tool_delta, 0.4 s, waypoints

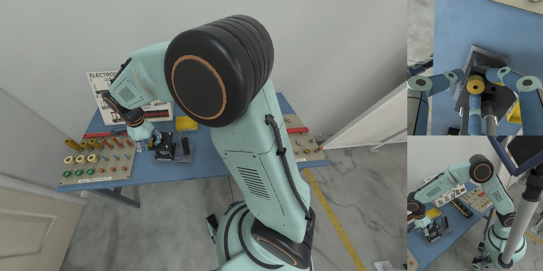R -239 510 318, -1 100 -1, 20 1 98, 36, tips 0 -26 147, 23 13 147, -22 13 147. Base. Head -24 54. Camera 1520, 0 81 58, 100 0 0

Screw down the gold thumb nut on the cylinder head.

R500501501500500500491t500505500i496498500m505497500
